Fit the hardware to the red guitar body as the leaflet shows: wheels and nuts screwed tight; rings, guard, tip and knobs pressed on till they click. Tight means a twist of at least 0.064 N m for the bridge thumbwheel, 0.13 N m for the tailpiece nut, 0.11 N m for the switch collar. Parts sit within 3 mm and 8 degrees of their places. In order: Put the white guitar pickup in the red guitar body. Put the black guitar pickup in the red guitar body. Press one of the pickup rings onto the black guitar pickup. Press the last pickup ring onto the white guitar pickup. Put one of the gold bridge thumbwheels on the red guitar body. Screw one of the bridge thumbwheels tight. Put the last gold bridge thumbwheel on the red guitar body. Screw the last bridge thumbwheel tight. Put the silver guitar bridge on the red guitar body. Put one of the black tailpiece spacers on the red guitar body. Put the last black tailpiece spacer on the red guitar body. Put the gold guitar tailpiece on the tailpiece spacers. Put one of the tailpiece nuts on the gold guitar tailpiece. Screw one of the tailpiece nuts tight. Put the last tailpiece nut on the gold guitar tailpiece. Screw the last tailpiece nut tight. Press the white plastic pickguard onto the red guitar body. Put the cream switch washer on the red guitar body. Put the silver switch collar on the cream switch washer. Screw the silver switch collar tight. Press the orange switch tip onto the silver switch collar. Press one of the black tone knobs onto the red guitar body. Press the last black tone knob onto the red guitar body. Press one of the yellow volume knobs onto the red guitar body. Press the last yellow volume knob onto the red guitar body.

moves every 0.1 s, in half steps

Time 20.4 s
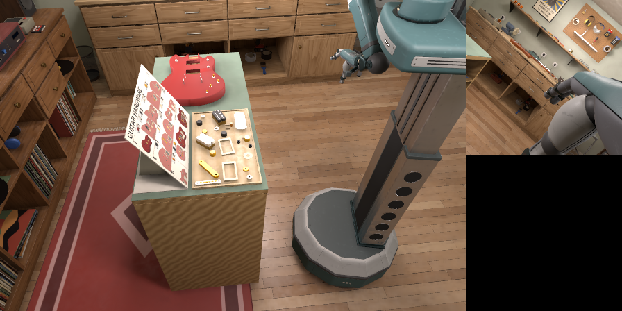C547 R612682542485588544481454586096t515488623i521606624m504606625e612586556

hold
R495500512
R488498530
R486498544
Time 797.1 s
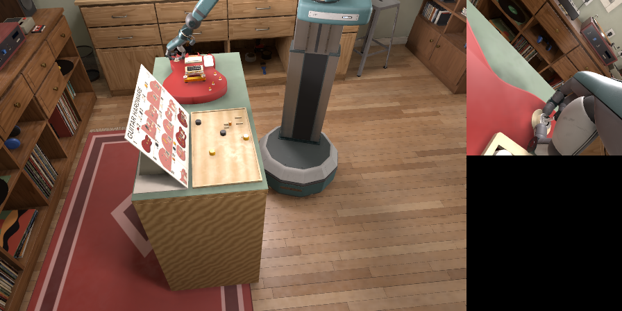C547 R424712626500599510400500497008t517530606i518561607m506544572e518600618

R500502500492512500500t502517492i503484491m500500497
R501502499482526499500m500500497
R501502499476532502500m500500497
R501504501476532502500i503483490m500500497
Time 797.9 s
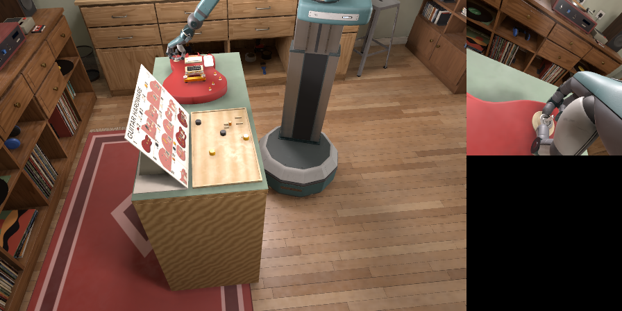C547 R424712625495599487405499530007t513531607i518562608m506544565e518599619

hold
R501504501499502499500
hold
hold
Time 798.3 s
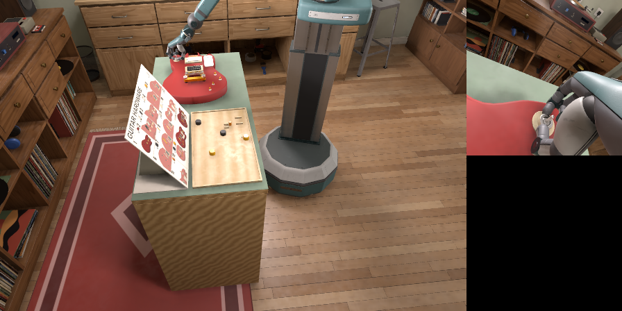C547 R424712625495599486405500531007t513531607i518562608m506544563e518599619

Rt505513494i502487493m500501499
Rt502504498i501495498m500501500
Rt500499500i500501500m500500501
Rt500496501i500503500m500499501
Rt499494501i499505500m500499500
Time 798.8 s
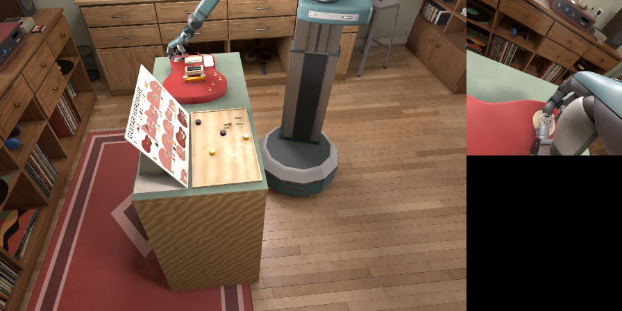C547 R424712625495599486405500531010t513530606i518564608m506544564e518600619

Rt501493500i499508500m500499504
Rt502492501i499505500m500499507
R504502501t504491501m500499507
Rt504492501m500500506
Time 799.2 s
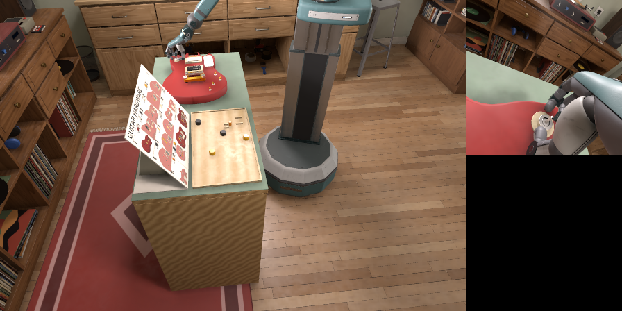C547 R424712625496599486405500531016t516525606i517570608m506543571e518600619

Rt503492501
Rt502494500m500501503
hold
Rm500500501
Rt499499500
Rt499500500
hold
Rt498501500
Rt498501500
Rt498502500
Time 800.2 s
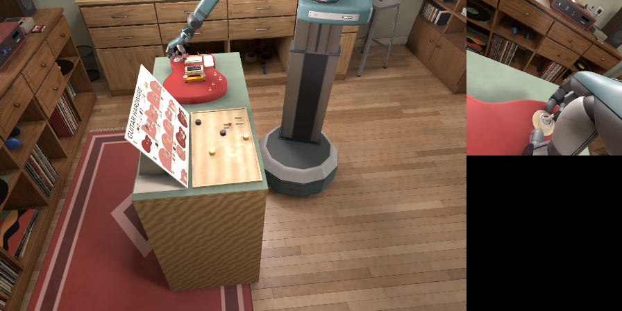C547 R425712625496599486405501531021t518521606i517570608m506543574e518599619

R500500503t498502500
R499482501t497503500
R500460500
R500452500t499502500
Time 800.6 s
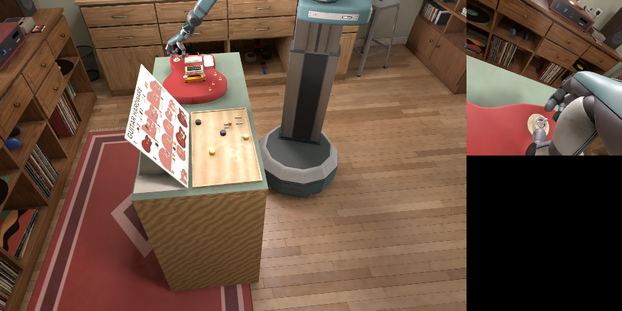C547 R425707625495599486405500531018t516524606i517570608m506543574e519596619

R500460500t501501500
R500478500
hold
hold
hold
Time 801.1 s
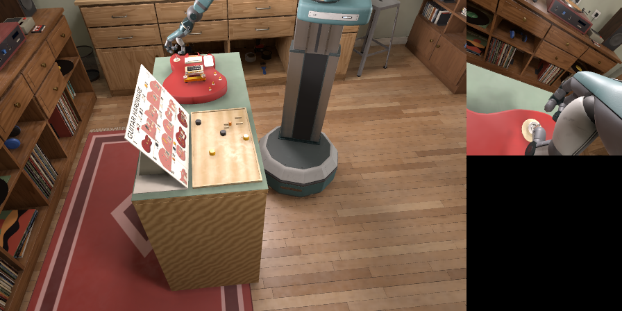C547 R425703625495599486405500531017t517525606i517570608m506543574e519591619

Rt501499502i500501502
Rt501494508i498508510
Rt502481516i498521516
Rt499474516i499528513
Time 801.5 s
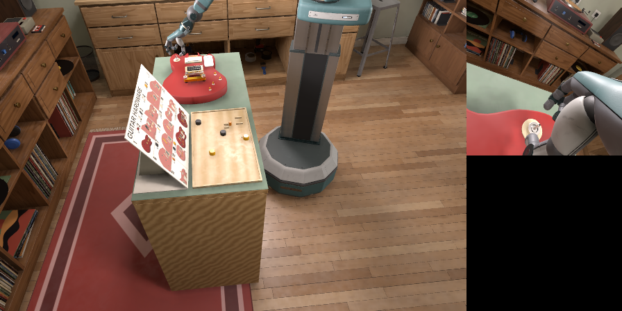C547 R425703625496599486405500531037t518513619i514586622m506543574e519591619

Rt498471508i500523505
Rt499482502i501511501
Rt499491499i501506499
Rt499496499
hold
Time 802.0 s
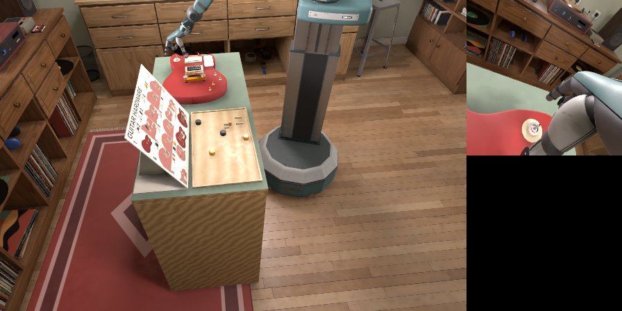C547 R425703625496599486405500531071t516489623i516605624m506543574e519591619

hold
hold
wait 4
R507482487500498500500t499503501i499495501
R516464471500496500500t499512501i499483501
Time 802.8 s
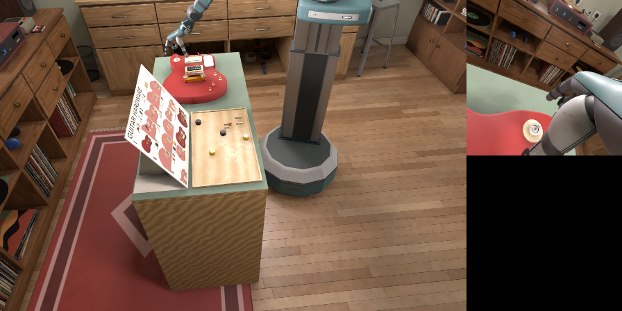C547 R425701623495599486405500531069t515489623i515602625m506543574e520590619

R532462445500490500500t500511501i500483501
R546472420501486499500t500513500i500487500
R553484404501484499500t500511500i500487500
R554494400501482499500t500512500i500487500
